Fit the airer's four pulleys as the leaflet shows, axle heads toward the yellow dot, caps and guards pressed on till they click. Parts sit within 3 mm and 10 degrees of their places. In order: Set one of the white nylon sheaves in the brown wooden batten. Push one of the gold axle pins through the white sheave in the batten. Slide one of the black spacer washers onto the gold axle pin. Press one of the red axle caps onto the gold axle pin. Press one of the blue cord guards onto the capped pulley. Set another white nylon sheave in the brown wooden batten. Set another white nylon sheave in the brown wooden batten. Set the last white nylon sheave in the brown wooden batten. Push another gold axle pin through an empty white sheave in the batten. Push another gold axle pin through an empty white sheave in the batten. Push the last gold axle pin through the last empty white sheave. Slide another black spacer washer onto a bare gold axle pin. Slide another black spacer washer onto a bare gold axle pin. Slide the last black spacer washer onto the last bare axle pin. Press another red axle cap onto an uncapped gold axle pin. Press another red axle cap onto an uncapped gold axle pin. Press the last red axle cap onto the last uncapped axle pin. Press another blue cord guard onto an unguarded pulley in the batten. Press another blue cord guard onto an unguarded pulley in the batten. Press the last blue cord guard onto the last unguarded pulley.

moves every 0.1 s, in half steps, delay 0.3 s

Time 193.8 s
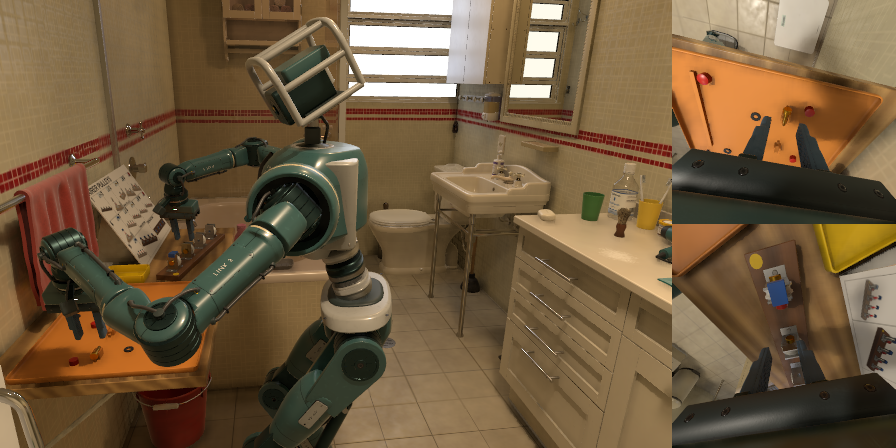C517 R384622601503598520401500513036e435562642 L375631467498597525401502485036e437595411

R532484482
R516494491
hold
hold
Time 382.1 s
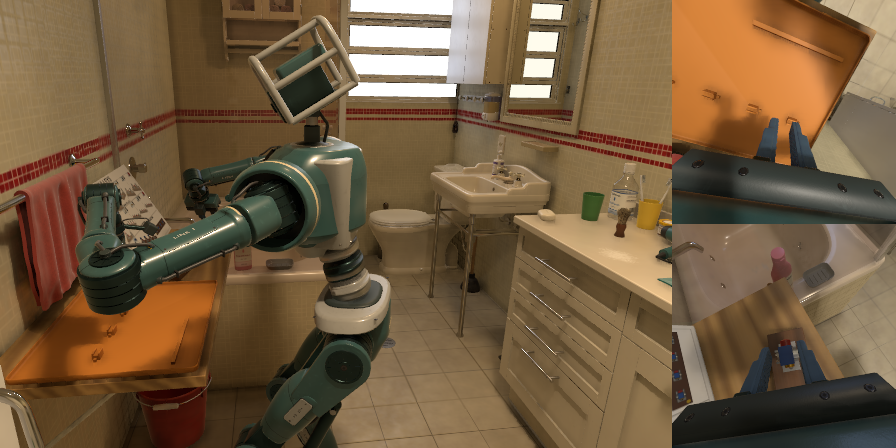C517 R389627660506582557599501487036e456569649 L381615481497600500528500404017e416576416

R557448486
R544466490
R524482494
R510492496
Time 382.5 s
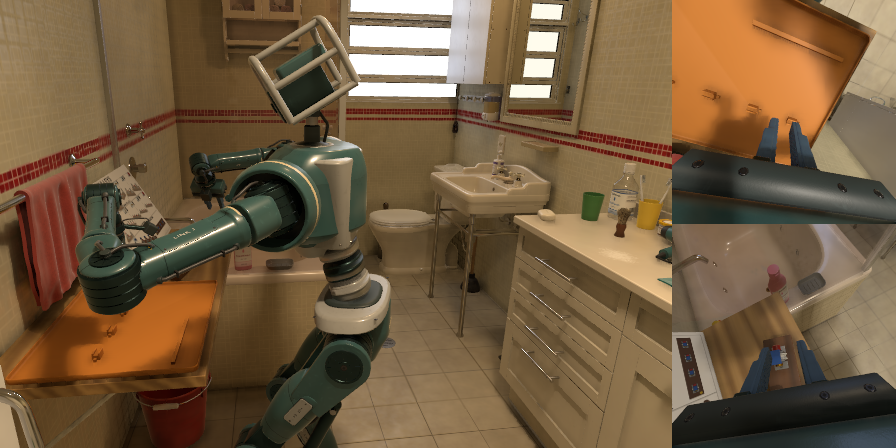C517 R397613657506582557599502488036e463564653 L381615481497600500528500404017e416576416

hold
R500500500
hold
hold
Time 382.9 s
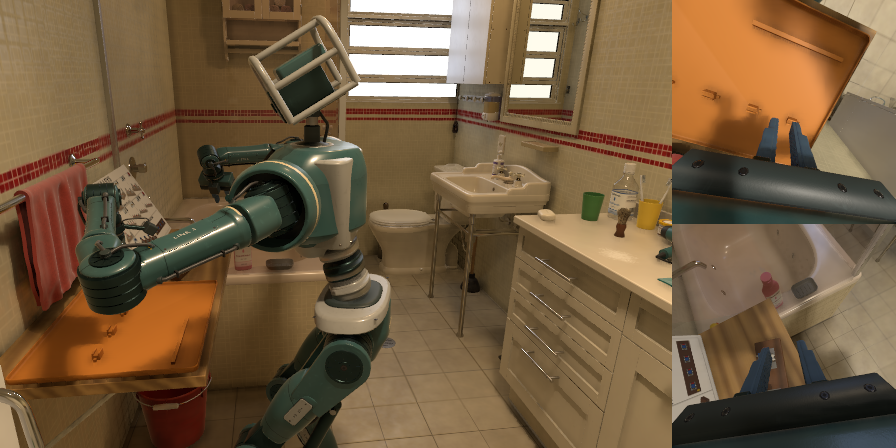C517 R404608656506582557599501487036e468563655 L381615481497600500528500404017e416576416

hold
hold
hold
hold
